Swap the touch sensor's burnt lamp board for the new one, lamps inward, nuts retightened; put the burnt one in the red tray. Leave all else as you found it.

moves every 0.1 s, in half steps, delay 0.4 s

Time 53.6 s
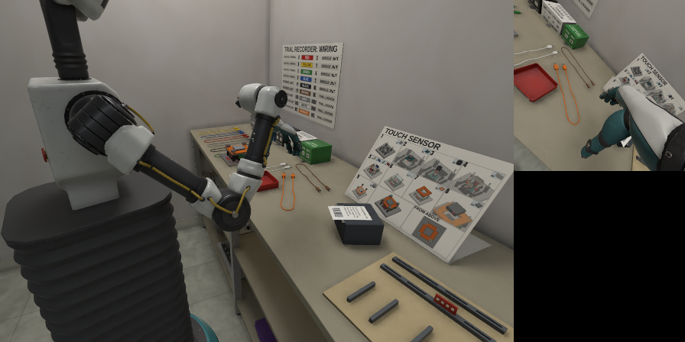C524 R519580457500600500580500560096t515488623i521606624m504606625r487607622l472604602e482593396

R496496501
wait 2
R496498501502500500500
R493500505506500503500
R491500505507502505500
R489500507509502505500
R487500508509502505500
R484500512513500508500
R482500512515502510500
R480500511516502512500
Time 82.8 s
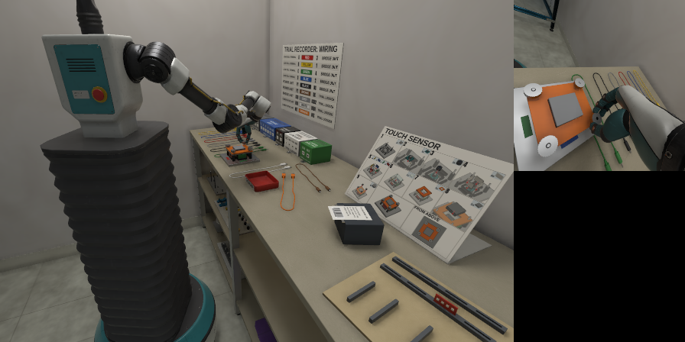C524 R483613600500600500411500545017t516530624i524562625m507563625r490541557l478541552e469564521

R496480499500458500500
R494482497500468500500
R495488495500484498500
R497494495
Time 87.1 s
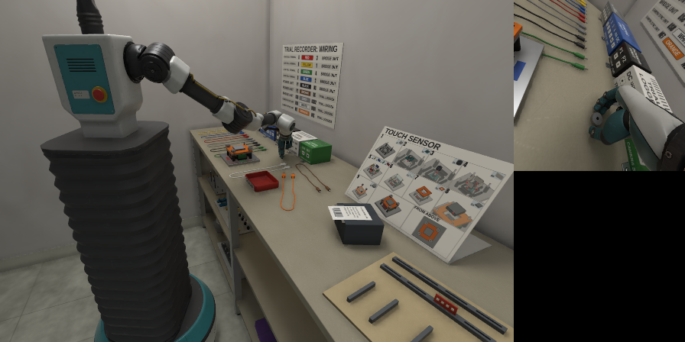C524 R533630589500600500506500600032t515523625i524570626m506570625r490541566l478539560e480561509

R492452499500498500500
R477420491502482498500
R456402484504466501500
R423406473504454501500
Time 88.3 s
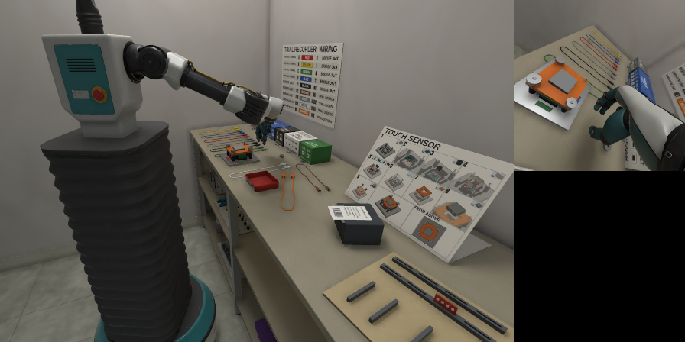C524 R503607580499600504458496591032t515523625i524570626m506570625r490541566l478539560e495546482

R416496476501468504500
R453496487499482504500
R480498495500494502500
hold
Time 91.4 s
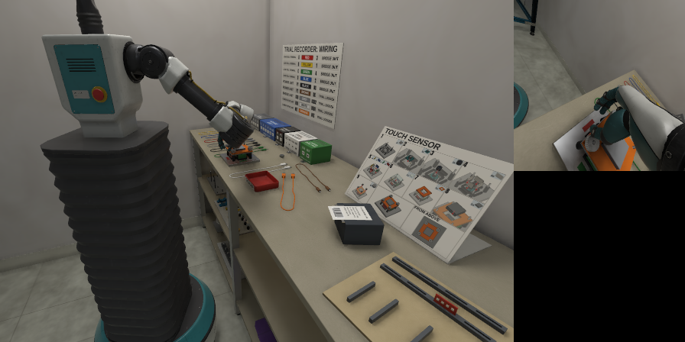C524 R461615573494600506423491563027t516528623i524570626m506570625r490541566l478539560e486560476

R477498549t493499500
R453496536t495503499
R447496505t499505499
R455496476t502507499
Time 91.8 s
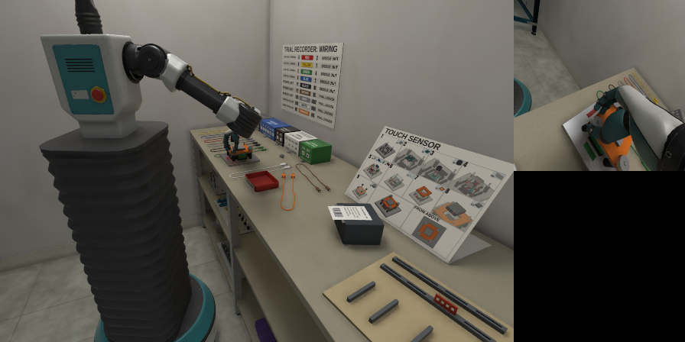C524 R469615571493600506423491564033t520522625i524570626m506570625r490541566l478539560e489556477

R484496453t506506499
R515498448t508502500
R543500466t507497501
R553500493t504492502
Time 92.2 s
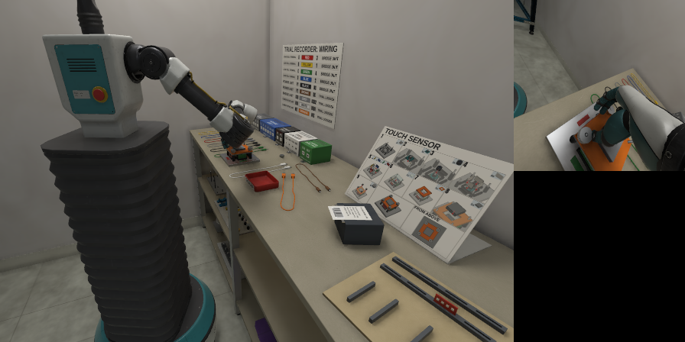C524 R464615578493600506423491563036t508519624i524570626m506570625r490541566l478539560e481567483

R541500526t498488502
R516500549t493489502
R479498552t492495501
R452496538t493501500
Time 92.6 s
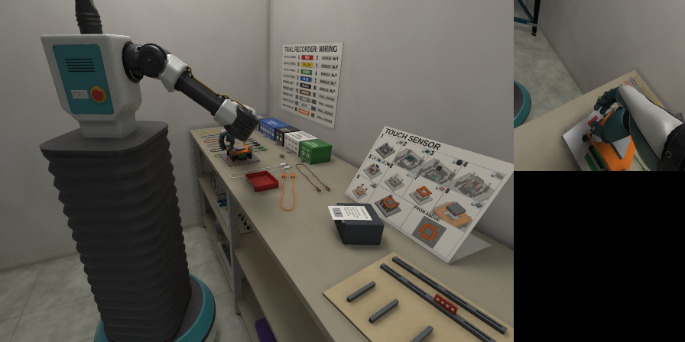C524 R465614570493600506423491563022t521533622i524570626m506570625r490541566l478539560e489555476

R445494505t497505500
R453494475t501508500
R484496453t506508500
R516500446t509503500
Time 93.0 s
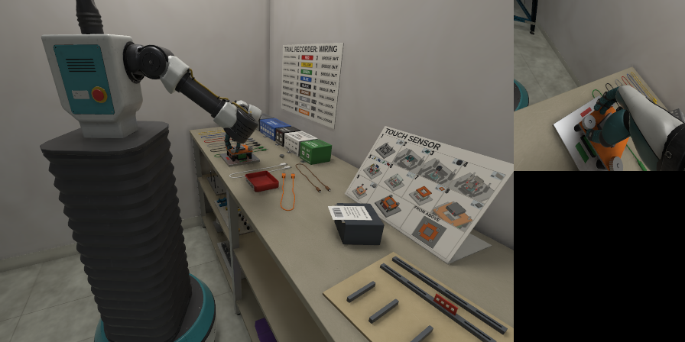C524 R469615576493600506423491564039t516516625i524570626m506570625r490541566l478539560e484562482

R543500464t509497501
R554502491t505491502
R541502526t499488502
R516500549t494489501
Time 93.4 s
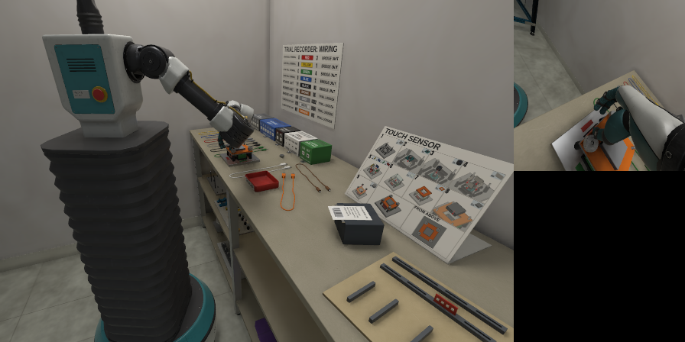C524 R461614574493600506423491563024t510531623i524570626m506570625r490541566l478539560e486560477

R479496552t493495500
R452496538t493501500
R445494506t496507499
R453496475t501510499
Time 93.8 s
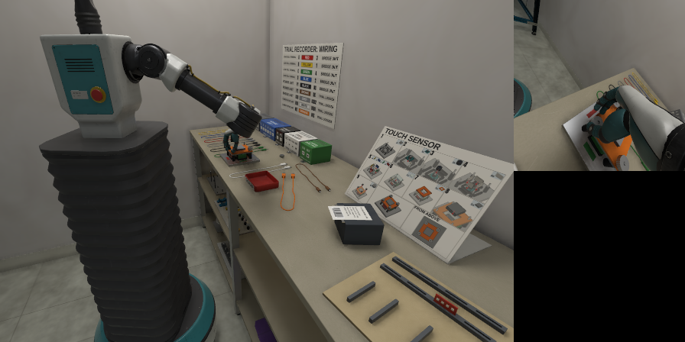C524 R470615572493600506423491564034t522521625i524570626m506570625r490541566l478539560e487559480

R482496453t507510500
R514498445t509504501
R543500464t508498501
R554502489t505492502
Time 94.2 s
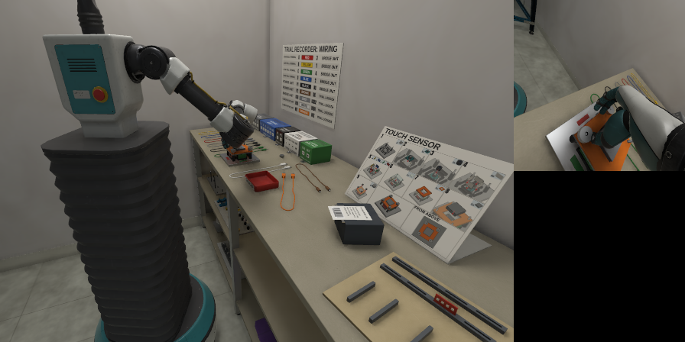C524 R464615578494600506423491563040t508515624i524570626m506570625r490541566l478539560e481566483

R542502504t500488502
Rt495488502
Rt494493501
Rt496499500
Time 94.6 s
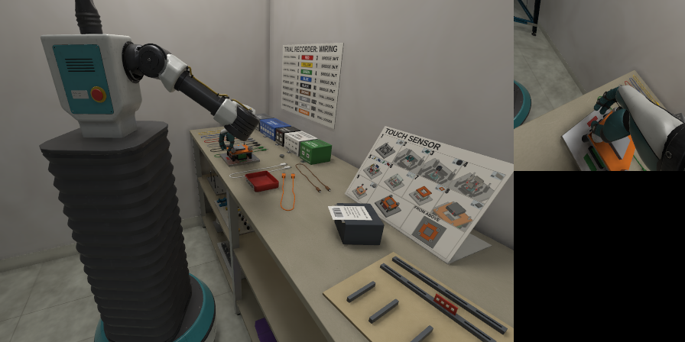C524 R464614570493600506423491563021t518534622i524570626m506570625r490541566l478539560e488557476

Rt498502500
hold
R498496500t500502500
R498498500
